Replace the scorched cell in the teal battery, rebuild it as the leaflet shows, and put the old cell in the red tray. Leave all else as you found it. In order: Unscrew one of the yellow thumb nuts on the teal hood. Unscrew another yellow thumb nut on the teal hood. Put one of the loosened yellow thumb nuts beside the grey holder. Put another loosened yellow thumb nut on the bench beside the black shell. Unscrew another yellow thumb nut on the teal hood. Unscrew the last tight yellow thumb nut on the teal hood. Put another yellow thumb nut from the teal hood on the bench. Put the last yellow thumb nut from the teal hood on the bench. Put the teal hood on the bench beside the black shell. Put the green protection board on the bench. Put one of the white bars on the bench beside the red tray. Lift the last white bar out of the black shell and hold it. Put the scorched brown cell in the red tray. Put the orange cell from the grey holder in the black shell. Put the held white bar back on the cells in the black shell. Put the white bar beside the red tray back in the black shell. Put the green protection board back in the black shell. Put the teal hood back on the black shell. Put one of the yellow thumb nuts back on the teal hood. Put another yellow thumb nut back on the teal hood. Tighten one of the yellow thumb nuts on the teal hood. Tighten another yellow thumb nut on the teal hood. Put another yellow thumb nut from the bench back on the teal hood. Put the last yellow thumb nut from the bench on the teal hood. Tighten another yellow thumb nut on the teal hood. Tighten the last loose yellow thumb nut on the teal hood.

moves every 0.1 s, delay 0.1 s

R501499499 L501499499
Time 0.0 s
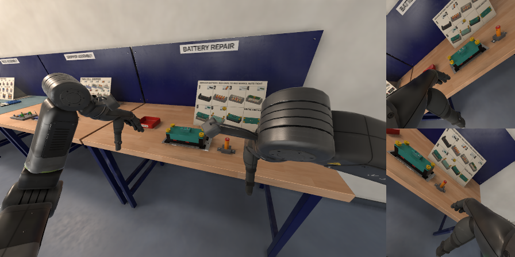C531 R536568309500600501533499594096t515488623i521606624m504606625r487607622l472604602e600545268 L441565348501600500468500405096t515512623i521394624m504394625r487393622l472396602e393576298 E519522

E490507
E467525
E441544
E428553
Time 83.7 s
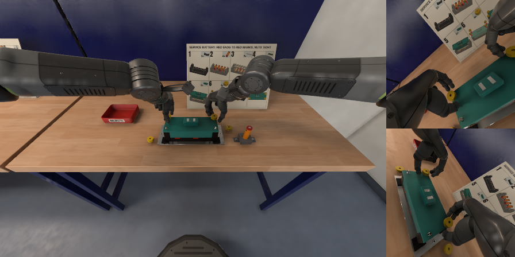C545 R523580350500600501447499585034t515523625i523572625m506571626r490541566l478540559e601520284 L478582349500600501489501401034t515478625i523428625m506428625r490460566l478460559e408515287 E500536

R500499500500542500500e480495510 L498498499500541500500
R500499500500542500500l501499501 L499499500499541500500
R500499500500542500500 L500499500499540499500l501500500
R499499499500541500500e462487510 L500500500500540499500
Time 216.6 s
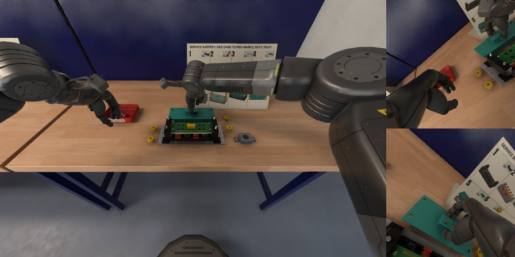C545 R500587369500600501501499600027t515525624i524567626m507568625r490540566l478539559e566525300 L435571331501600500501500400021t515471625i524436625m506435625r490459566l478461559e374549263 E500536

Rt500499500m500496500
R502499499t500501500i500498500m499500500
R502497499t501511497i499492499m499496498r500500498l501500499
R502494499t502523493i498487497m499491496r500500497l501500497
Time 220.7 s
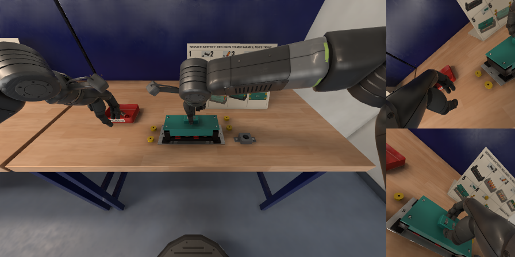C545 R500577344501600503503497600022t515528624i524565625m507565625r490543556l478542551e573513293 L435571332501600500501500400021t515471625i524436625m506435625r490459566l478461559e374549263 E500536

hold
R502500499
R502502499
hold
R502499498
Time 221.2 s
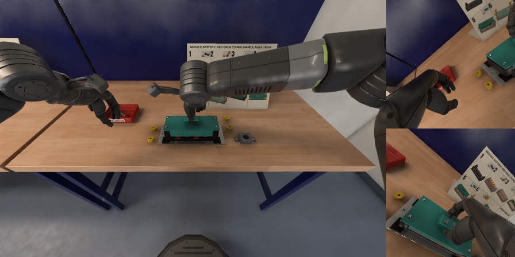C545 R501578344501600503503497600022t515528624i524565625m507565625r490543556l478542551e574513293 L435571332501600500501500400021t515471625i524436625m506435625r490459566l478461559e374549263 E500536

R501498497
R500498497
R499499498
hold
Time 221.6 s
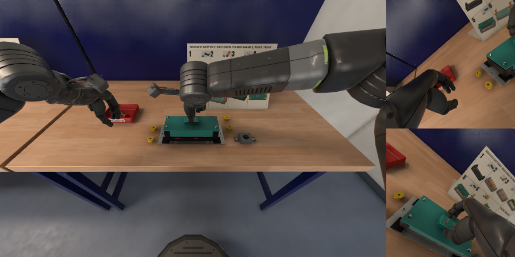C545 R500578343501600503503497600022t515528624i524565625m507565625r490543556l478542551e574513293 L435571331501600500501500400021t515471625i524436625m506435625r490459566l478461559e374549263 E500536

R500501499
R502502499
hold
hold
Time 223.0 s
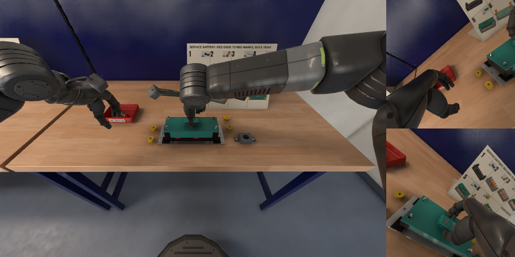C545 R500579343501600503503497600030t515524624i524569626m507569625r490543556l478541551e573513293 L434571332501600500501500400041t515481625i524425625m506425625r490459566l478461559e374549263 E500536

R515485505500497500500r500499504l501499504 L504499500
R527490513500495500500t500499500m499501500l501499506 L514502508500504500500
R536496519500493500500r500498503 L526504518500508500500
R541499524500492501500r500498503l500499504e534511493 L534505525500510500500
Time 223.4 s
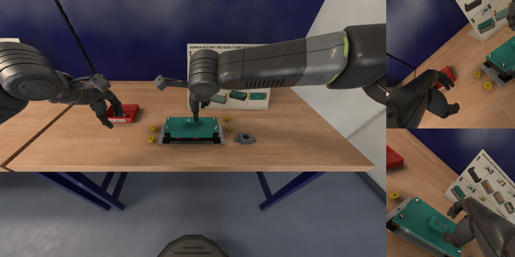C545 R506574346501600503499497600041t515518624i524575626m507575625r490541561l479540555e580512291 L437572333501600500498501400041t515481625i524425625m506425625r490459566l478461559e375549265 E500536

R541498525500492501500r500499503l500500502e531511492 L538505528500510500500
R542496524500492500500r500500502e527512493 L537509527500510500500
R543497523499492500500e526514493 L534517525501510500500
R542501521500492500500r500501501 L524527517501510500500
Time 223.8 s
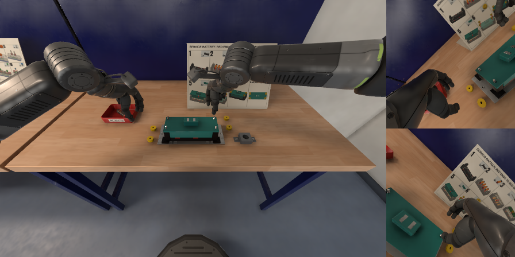C545 R523573357500600502487498599042t515518624i524575626m506575625r490539564l478539559e593517288 L451575344501600499484499401041t515481625i524425625m506425625r490459566l478461559e384550278 E500536

R540511519500492500500r500501501 L515535508501509500500
R531524515500492500500 L507533502501508500500e499514498
R520534510500492500500 L502526498500506499500e496509495
R509534504500494500500 L499513498
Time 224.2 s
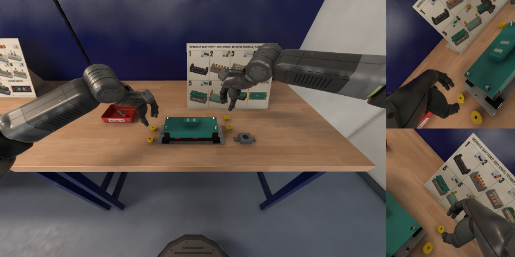C545 R539578365499600501475499597042t515518624i524575626m506575625r490540565l478539559e602525285 L459588349500600500470500404041t515481625i524425625m506425625r490459566l478461559e388556282 E500536

R503526500500496500500
R501513498 L500499499501500500500
hold
R500499499
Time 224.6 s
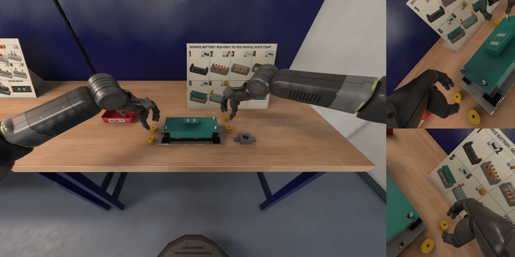C545 R541590366500600501469499595042t515518624i524575626m506575625r490540566l478539559e604531286 L459592349501600500468500405041t515481625i524425625m506425625r490459566l478461559e387557280 E500536

hold
hold
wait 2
L499498499
R499499499
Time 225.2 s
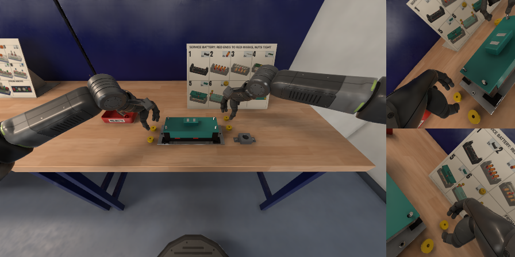C545 R541590366500600501469499595042t515518624i524575626m506575625r490540566l478539559e604531286 L459592349501600500468500405041t515481625i524425625m506425625r490459566l478461559e387558280 E500536

hold
hold
hold
R501505500500499500500t500502500i500498500m500499500 L500506499t500498500i500502500m500502500
R501510500t501510499i500494499m500495499r500500499l500500499 L500512499
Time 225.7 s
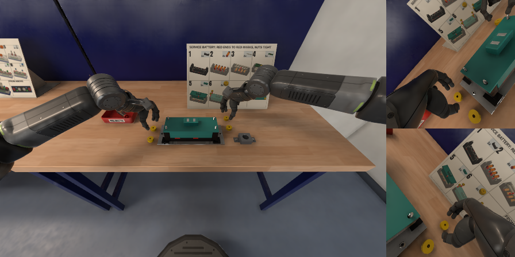C545 R541590366500600501469499595042t515518624i524575626m506575625r490540566l478539559e604531286 L458592349501600500468500405041t515481625i524425625m506425625r490459566l478461559e386558280 E500536

R501511500t500503500i500498500m500499500r500500501l501500500 L500513499
R501508500t501511498i499495499m500495499r500500499l501500499e499501501 L501509500
R501507499t500497500i500502500m500501500r500500501l500500501 L501507500
R499505499 L501506499
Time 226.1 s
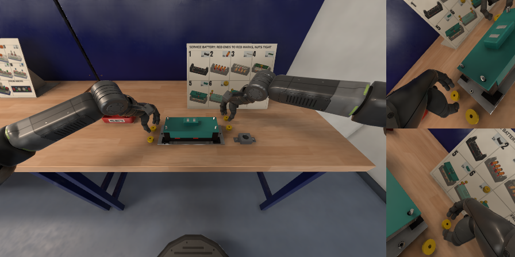C545 R542594367499600501468499595032t515524624i523571625m506572625r490540566l479539559e604533287 L458597349501600500468500405038t515479625i524427625m506427625r490459566l478461559e386560280 E500536

L500503499
Rt500497501 L500501499
hold
hold
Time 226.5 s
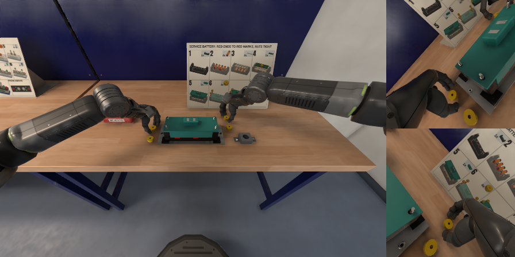C545 R541596367500600501468499595037t515521624i524572625m506573625r490540566l478539560e604533287 L458598349501600500468500405037t515479625i524427625m506427625r490459566l478461559e386561280 E500536

R500500499t500505500i500496500m500496500 Lt500494500i500505500m500505500
Rt500506500
R500500500 Lt500494500i500505500m500505500
Rt500505500i500496500m500496500 L501499500t500494500i500505500m500505500
Rt500504500m500496501 Lt500494500i500505500m500505500
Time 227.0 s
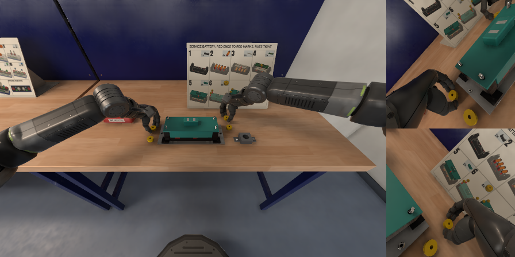C545 R541596367500600501468499595027t515526625i524569625m506569625r490540566l478539560e604533287 L458598349501600500468500405026t515473625i524432625m506432625r490459566l478461559e386561280 E500536

Rt500504500i500496501 Lt500495500i500505500m500505500
R501499499t500504500i500496500m500496500 Lt500499500i500501500m500505500
Rt499500500i500495500m500494500 Lt500494498i500503499m500502499
Rt500504499i500498499m500497499 Lt501486496i499507498m500505498r500500498l501500499
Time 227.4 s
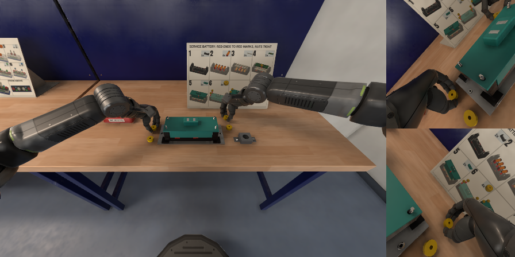C545 R541596367500600501468499595020t515529625i524565626m506565626r490540566l478539560e604533287 L459598349501600500468500405020t515471625i524435626m506437626r490459566l478461559e387561280 E500536

R500499499t501513496i499495498m500495497r500500498l501500498 L500498499t502478493i498510497m500508496r500500497l501500497
R500495499t502522492i499493497m500493496r500500497 L501493499t502483495i499508498m500507497
R500489499t502523492i498491497m500491496l501500497 L501487499i499509498m500508497r500500497
R500479499t502521493i498490497r500500497 L500480499t502484495r500500497l501500498
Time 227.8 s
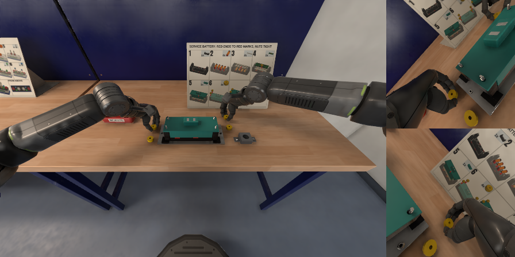C545 R541595367500600501468499595017t515532624i524564625m506564625r490540564l479539558e604533287 L459597349501600500468500405017t515468625i524436626m506436625r490460563l479461557e387560280 E500536

R500475499t502519493r500500497l500500498 L499476500i498509497l501500498
R501481499l500500498 L499483500t502483495r500500497l500500498
Rr500500497l500500498 L500493499l500500498
Lt502482494r500499497l500500498
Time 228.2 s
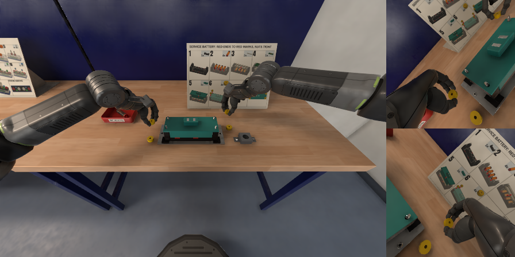C545 R542587367500600501468499595017t516532624i524564625m506564625r491540561l479540555e604531286 L458590350501600500468500405017t515469625i524436625m506436625r490460560l479461554e387557281 E500536

Rr500500497l500501498 Ll500499498
R499497499500497500500 L500497499500498500500i498510497m499509496r500499498
R500488499500484500500 L500489499500484500500t503481494r500499498l500499499
R501478499500470500500r499501499l500501498 L500481499500469500500l500499499e515486514
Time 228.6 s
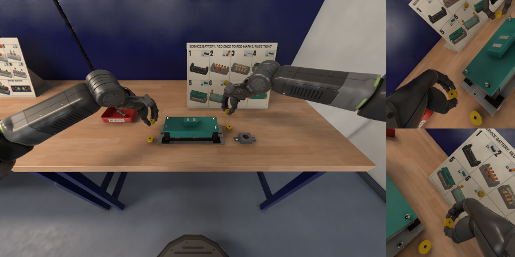C545 R541587367500600501464499593017t516532624i524564625m506564625r491540558l479540553e604531286 L458589350501600500472500404017t515468625i524436625m506437625r490459557l479460552e387557281 E500536

R500473497500461500500e501517504 L502477499500461501500t503480493i498511497m500509496r499499499e522482520
R496471494501456500500 L505475500500456501500t502478492i498512496m500510496r499499499l500499499e531481526
R490477489500453500500r500501499l500501499 L510476500500453500500e541479530
R483481484500451500500 L516479498500451500500e548464528
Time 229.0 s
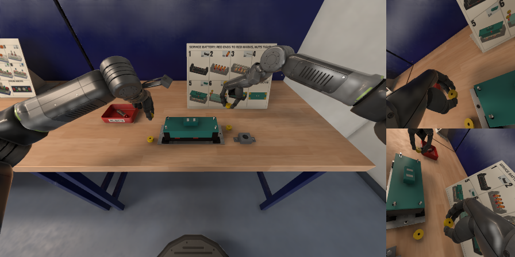C545 R539576366499600501419499559017t516532624i524564625m506564625r490541557l478541552e604536288 L459580350501600500529500404017t515468624i524436625m506437625r490458556l478458551e395551289 E500536

R478488479500450500500 L521484496499450501500r500499500e553451523
R477493476500451500500t501519494i499489497r500502499 L523489496500450501500e557450517
R477498475500450500500 L525493496500450501500e562453511
R477501477500451500500 L526498498500451501500e567459506
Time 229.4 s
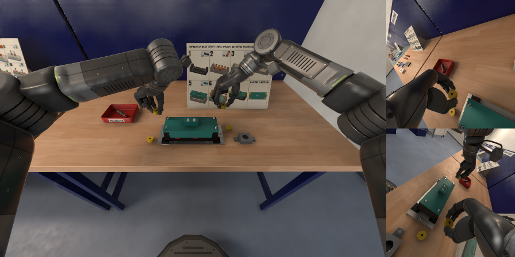C545 R530572357499600500400499491017t515532624i524564625m506564625r490542556l478542551e593539295 L468575349501600501585500448017t515468624i524436625m506437625r490457556l478458551e416534298 E500536

R480504481500458500500 L523502499500458501500e559473503
R486508487500472499500 L516505499501472500500e541489500
R493509493500486499500 L508506499501487500500e520500502
L503504499500496500500e508504502
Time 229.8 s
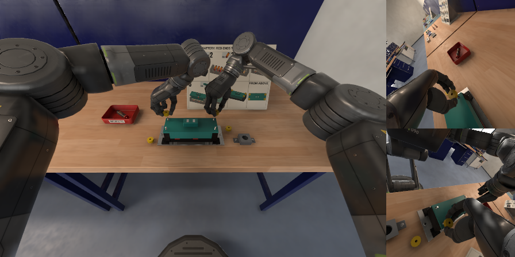C545 R523575350498600500418498443017t515532624i524563625m506564625r490543556l478542551e578540301 L476577349499600501600501497017t515468624i524436625m506437625r490457556l478458551e439522299 E500536

Le503502501
R499499498500500499500t503520493 L499499498500500499500
R499499498
hold
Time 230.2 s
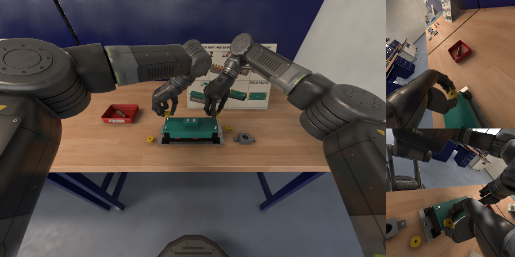C545 R522576349499600499420499440017t515532624i524563625m506564625r490543556l478542551e576541301 L476578349500600501600500499017t515468624i524436625m506437625r490457556l478458551e441523300 E500536

hold
R498501498500492500500 L499503500500492500500e508500500
R497503497500484500500 L499506500500484500500e516500501
R497505497500481500500 L499506501500481500500e519501501
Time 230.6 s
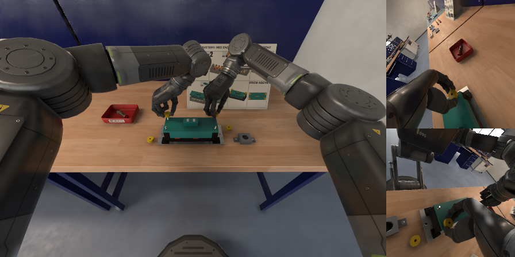C545 R522576349499600499424499435017t515532624i524563625m506564625r490543556l478542551e575541302 L476579349500600501600500506017t515468624i524436625m506437625r490457556l478458551e442522300 E500536

R499505498500481500500 L499505500500481500500e519500500
R499504498500482500500 L500503499500482500500e519500500
R498503497500483500500e474494501 L500502498501483500500e516501500
R499501497500490500500 L500502499500490500500
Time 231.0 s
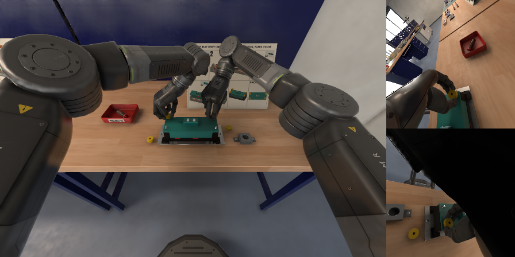C545 R521579348499600499445498417017t515532624i524563625m506564625r490543556l478542551e565541303 L476581349499600501594500533017t515468624i524436625m506437625r490457556l478458551e449522299 E500536

R499500498501496499500 L500501499500497500500
hold
R499499497500500500500
hold
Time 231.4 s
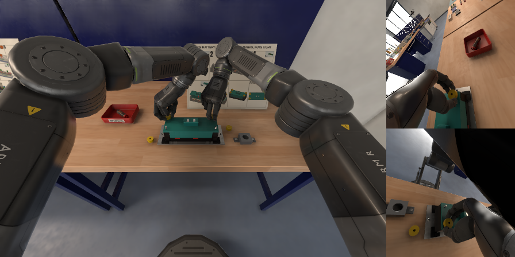C545 R521579348500600499450499413017t516531624i524563625m506563625r490543556l478542551e561539303 L476582349499600501592500539017t514468624i524436625m506437625r490457556l478458551e451522299 E500536

hold
R499500498500523500500 L499500499500523500500
R499500498500547500500e561502491 L499501498500546500500e476479492
R500500497500557500500 L500500498500556500500
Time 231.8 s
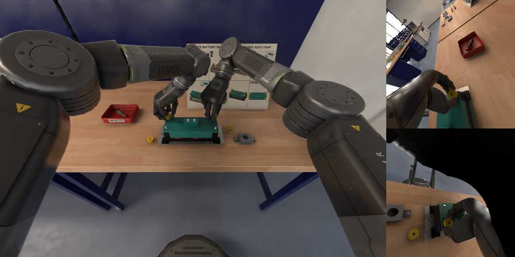C545 R521579349499600499433499426017t516531624i524563625m506563625r490543556l478542551e566540303 L476582350499600501598500518017t514468624i524436625m506437625r490457556l478458551e450521299 E500536

R499500497500558500500e565496478 L499500499500557500500e462480488
R498500498500559501500 L498500500500558499500
R498500498500558501500e546484474 L498500500500557500500e454491487
R498500499500552502500e531474476 L498500500500551500500
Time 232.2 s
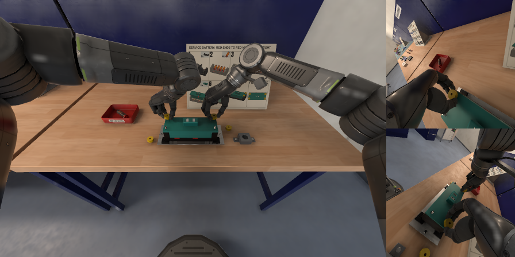C545 R521579350500600500400500501017t515531624i524562625m506563625r490543556l478542551e593538295 L476582350500600501579500439017t515468624i524436625m505437625r490457556l478458551e433512294 E500536

R498500499501547502500 L498500500500546500500
R498500499501544501500 L499500500500543499500e459507488
R498500499500542501500t504521493 L499500500500542499500
R498500499500541501500e487460489 L499500500500541500500
